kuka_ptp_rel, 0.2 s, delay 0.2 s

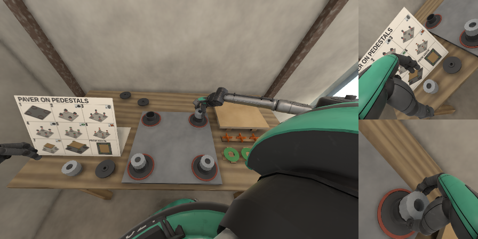R joints 30 75 -49 101 43 -44 51, 492 -405 73, 1 0 -100, 98 -19 1, 50, tips 14 13 124, 24 78 125, 6 78 125, -10 43 56, -22 41 51. L joints 94 94 -95 123 100 -51 -20, 401 298 232, 0 0 -100, -71 70 0, 84, tips 15 2 124, 23 -96 126, 6 -96 125, -10 -40 66, -21 -39 59. Torso joints 308. Base. Head -28 45. Camera 99 -38 584, 58 -33 -75, -47 -88 3

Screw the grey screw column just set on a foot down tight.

R: PTP_REL {A1 0.04, A2 -2.31, A3 0.74, A4 0.23, A5 -3.97, A6 -6.46, A7 7.76}
R: GRIP(35.1)
L: PTP_REL {A1 0.01, A2 -0.05, A3 0.01, A4 0.03, A5 -0.07, A6 -0.02, A7 0.11}
L: GRIP(84.0)
